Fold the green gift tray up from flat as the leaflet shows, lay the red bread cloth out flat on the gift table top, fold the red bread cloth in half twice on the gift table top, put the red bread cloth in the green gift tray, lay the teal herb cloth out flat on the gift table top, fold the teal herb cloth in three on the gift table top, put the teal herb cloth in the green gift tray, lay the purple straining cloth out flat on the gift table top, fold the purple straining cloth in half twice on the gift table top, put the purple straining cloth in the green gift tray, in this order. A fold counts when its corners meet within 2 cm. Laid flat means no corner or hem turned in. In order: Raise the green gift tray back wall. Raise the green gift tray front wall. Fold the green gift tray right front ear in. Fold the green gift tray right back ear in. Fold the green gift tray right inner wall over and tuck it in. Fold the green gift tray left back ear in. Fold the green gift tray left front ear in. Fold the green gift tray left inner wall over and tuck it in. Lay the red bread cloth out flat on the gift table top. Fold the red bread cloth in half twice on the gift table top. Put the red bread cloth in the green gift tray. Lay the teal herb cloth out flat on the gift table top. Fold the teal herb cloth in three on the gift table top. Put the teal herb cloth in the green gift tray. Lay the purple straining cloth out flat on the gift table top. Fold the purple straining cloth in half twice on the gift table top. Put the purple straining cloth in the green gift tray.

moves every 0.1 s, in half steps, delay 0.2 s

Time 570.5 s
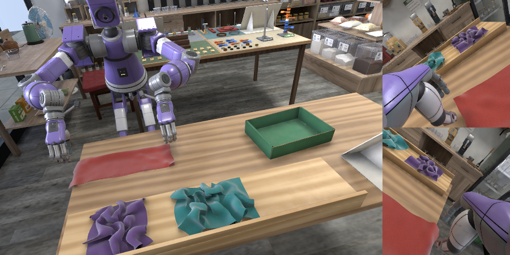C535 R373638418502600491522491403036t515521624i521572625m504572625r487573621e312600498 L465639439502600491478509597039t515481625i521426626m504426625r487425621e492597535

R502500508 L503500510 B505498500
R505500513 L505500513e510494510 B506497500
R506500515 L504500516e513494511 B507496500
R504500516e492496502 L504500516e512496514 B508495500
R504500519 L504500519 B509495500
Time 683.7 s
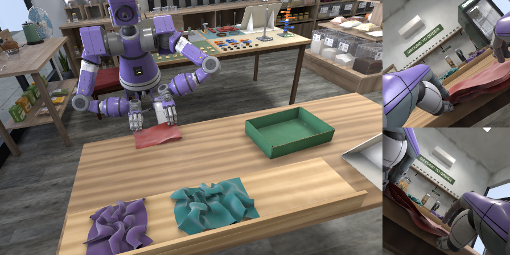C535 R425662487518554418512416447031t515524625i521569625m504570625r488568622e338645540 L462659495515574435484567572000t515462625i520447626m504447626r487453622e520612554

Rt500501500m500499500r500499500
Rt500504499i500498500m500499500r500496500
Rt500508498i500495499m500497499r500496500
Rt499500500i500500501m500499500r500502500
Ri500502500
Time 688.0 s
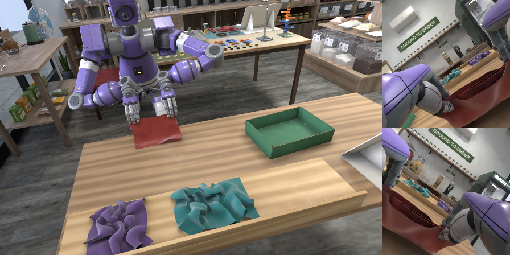C535 R427640475513581443518441421000t515536626i521550626m503551626r487547622e343637524 L465640483513581443482559579000t515462625i520447626m504447626r487453622e524597552

hold
R501488495502502499500 L503488494503500501500
R504470484505502501500 L504472484505500501500
R505458476508500502500 L507460475508500502500e503464494
R506456474511500503500 L508456474510498501500e502460492
R505458476510500501500 L507456475510498501500e503464494
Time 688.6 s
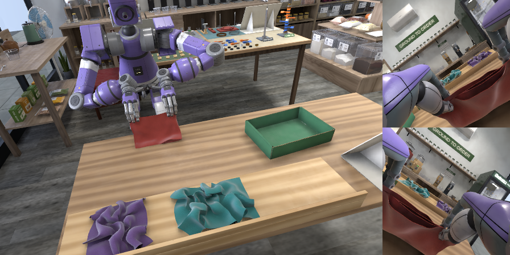C535 R428636473513582445518443420000t515536626i521550626m503551626r487547622e345636522 L465636481512582445482557580000t515462625i520447626m504447626r487453622e525595552

R503456477508500502500 L505456476510500501500e501466495
R502450480508500502500 L504450479508500502500e502464496
R502440480510500501500 L505440481508500502500e502458496
R503436482510500501500 L504436484510500501500
R506432483509500504500e535458461 L505432485510500501500
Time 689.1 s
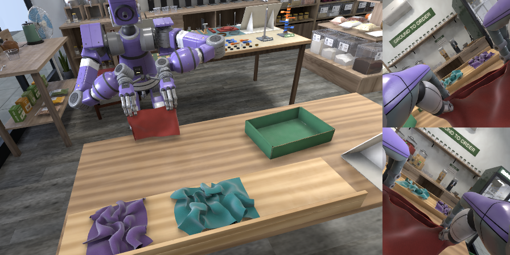C535 R429623467511587452519451415000t515536626i521550626m503551626r487547622e351630514 L467624475511587452481549585000t515462625i520447626m504447626r487453622e525585550

R504432484508500502500e533452465 L504432484508500502500
R504434484508500502500e532454468 L504434484508500502500
R503452489506500503500 L500452488507500500500
L500476496503500501500
hold
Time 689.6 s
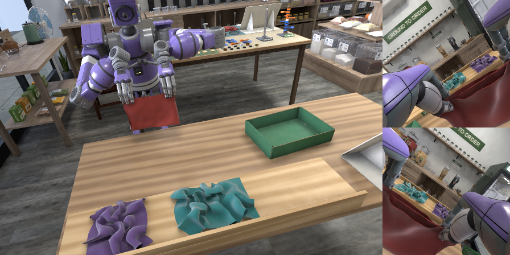C535 R430606463509591460520458411000t515536626i521550626m503551626r487547622e360620504 L468606471509591459480542589000t515462625i520447626m504447626r487453622e525574549

R500500500
hold
hold
B500501500
B501503500
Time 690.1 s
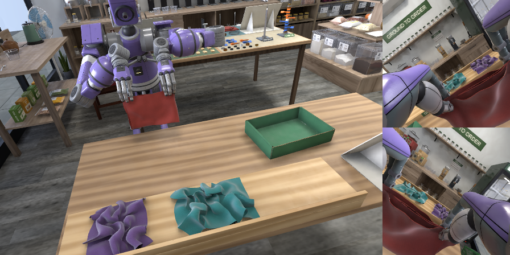C535 R430605462509591460521459411000t515536626i521550626m503551626r487547622e361618503 L468605471509591460480541589000t515462625i520447626m504447626r487453622e525572549

B502506501
B503509501
B504512502
B504515502
B505517502
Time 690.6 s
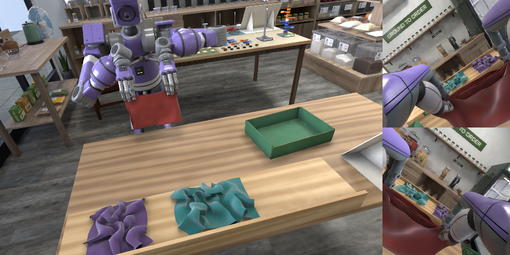C535 R433605462509591460521459411000t515536626i521550626m503551626r487547622e364618502 L470605470509591460480541589000t515462625i520447626m504447626r487453622e527572549

B506519502
B507522502
B507524503
B508527503
B508529504
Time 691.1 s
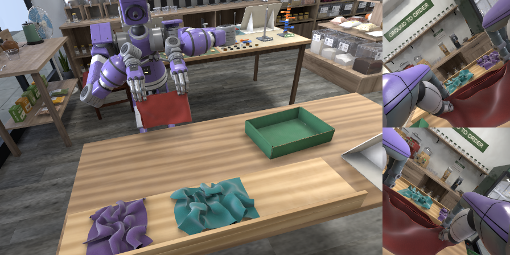C535 R445605462510591460522459411000t515536626i521550626m503551626r487547622e375618501 L483605470510591460479541589000t515462625i520447626m504447626r487453622e538572549

B509531504
B510533504
B510534504
B510535504
L500500500 B511536504
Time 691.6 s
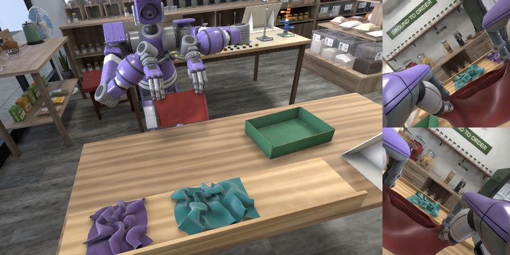C535 R465605461510591460523459412000t515536626i521550626m503551626r487547622e393618500 L502605470510591460478541588000t515462625i520447626m504447626r487453622e555572550

B511537504
B512538504
B512540505
B512540505
B512541505
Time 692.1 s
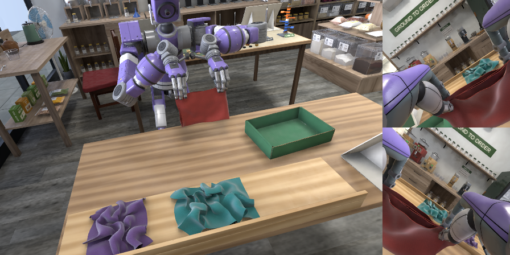C535 R487605461511591460524459412000t515536626i521550626m503551626r487547622e415618498 L524605470511591460476541588000t515462625i520447626m504447626r487453622e576572551

B512541505
B512540505
B512541505
B512540504
B511539504
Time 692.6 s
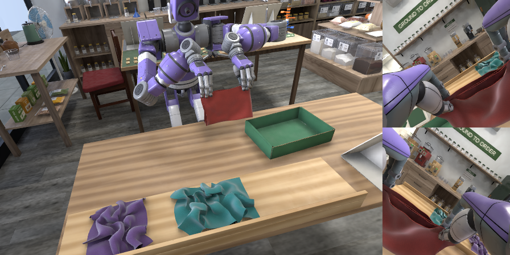C535 R510605461511591461526459412000t515536626i521550626m503551626r487547622e439618497 L547605471511591461475541588000t515462625i520447626m504447626r487453622e600572553

B511538504
B511537505
B511535505
B510534504
B510533504
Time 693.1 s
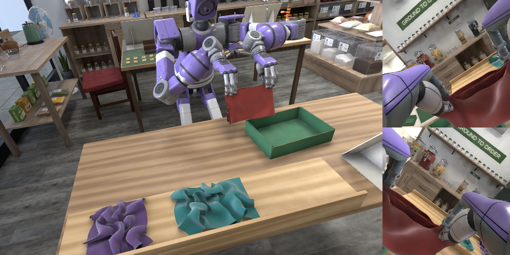C535 R534605461512591461527459413000t515536626i521550626m503551626r487547622e463618496 L571605472512591461473541587000t515462625i520447626m504447626r487453622e622572555

B509531504
B509530503
B508527503
B507525503
B507522503
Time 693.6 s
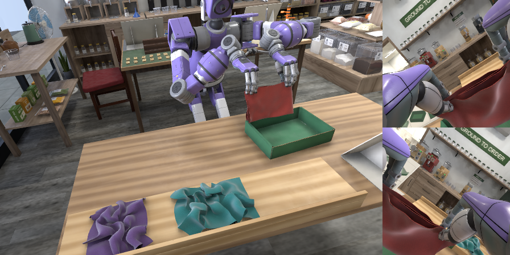C535 R556605462512591461528459413000t515536626i521550626m503551626r487547622e482618496 L593605473513591461472541587000t515462625i520447626m504447626r487453622e641572557

B506520502
B505517502
B505516502
B504513502
B503509501
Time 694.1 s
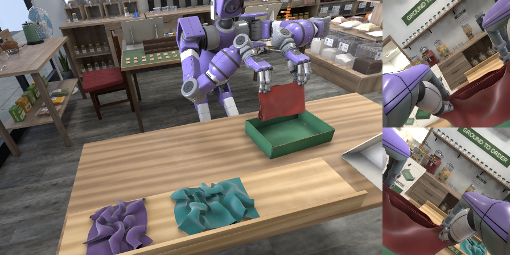C535 R568605462513591461529459414000t515536626i521550626m503551626r487547622e495618496 L604605474513591461471541587000t515462625i520447626m504447626r487453622e653572558

B502506500
B501504500
hold
hold
hold
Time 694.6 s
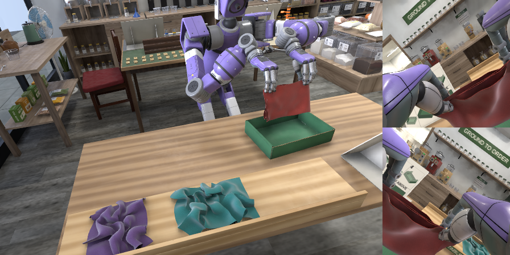C535 R573605463513591461529459414000t515536626i521550626m503551626r487547622e501618496 L610605474513591461471541586000t515462625i520447626m504447626r487453622e658572558

hold
hold
hold
hold
R505504476503500501500 L507504475503500501500
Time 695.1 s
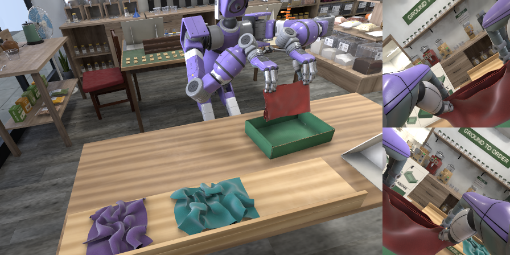C535 R573605463513591461529459414000t515536626i521550626m503551626r487547622e501618496 L610605474513591461471541586000t515462625i520447626m504447626r487453622e659572559

R512510452505500501500 L512508452505500501500
R515512438505500501500 L515510441506500503500
R515510441505500501500 L516510443506500503500
R516510443505502501500 L516508443505500501500e482498473
R514514444505502501500 L515510445505500501500e482496473
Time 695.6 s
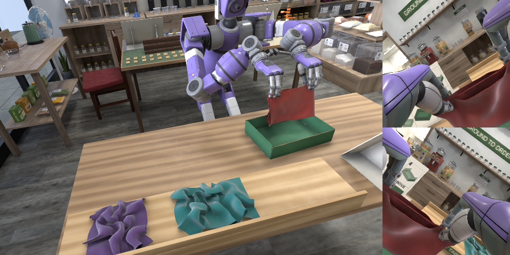C535 R576607453512593465530463412000t515536626i521550626m503551626r487547622e501617495 L612607465512593465470537588000t515462625i520447626m504447626r487453622e657573555

R513528454505500501500 L511526455e484506477
R510546465 L511546466503500501500
R509548472503500501500 L511546471503500501500
R508554474504500502500 L510552473505500501500
R506548483503500501500 L506548483
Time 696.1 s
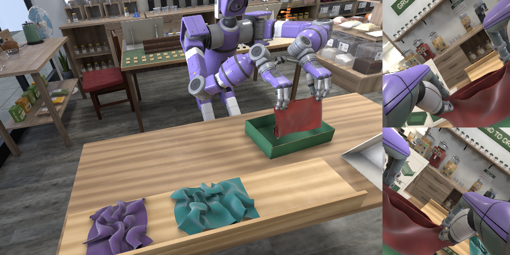C535 R579613441511594469530467410000t515536626i521550626m503551626r487547622e504615495 L615612454510594469470533590000t515462625i520447626m504447626r487453622e653574549

R500542493 L501544495
R500536500 L500538500
R500534500 L501536502
R500522500e493510500 L502522499
R500510500 L500510500e502498499
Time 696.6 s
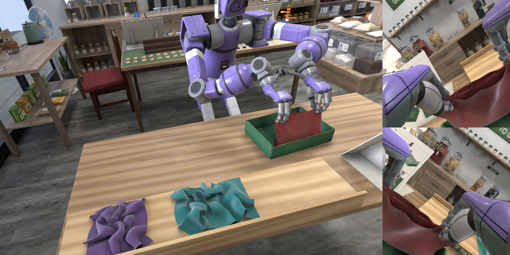C535 R580626438510595471530469410000t515536626i521550626m503551626r487547622e503619498 L616626450510595471470531590000t515462625i520447626m504447626r487453622e651581546

hold
hold
R500498500
hold
hold
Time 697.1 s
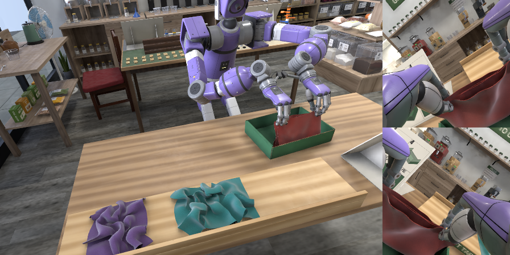C535 R580628438510595471530469410000t515536626i521550626m503551626r487547622e503621498 L616628450510595471470531590000t515462625i520447626m504447626r487453622e651581546

hold
R498508508 L498506508
R496516516503500501500 L496512516503500501500
R493518520505500501500 L495516519505500501500
R493518520506500503500 L493518520505500501500
R491526524506500503500 L493528525506500503500
R489536529508500502500 L492536530508500502500
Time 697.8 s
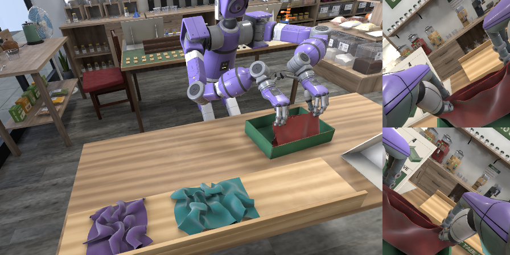C535 R579630440510596472530470409000t515536626i521550626m503551626r487547622e502623499 L616630452509596472470530591000t515462625i520447626m504447626r487453622e652582547

R488540532509500504500 L490540531508500502500
R488540532509500504500 L488540532509500504500
R490538531508500502500 L490540531509500504500e503508505
R491540528509500504500 L490540531509500504500
R489540529509500504500e487510514 L491540528510500501500
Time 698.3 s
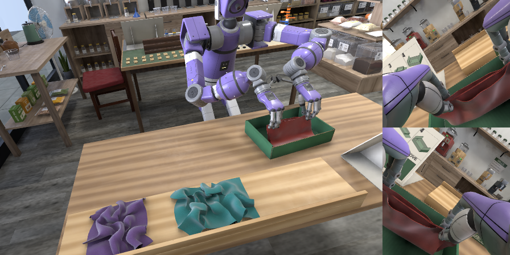C535 R576639449507598479531478408000t515536626i521550626m503551626r487547622e499627502 L613639461507598479469522593000t515462625i520447626m504447626r487453622e653586549

R491536528508500502500e486510512 L492536526508500502500
R494524517505500501500 L494524517505500501500
hold
hold
hold
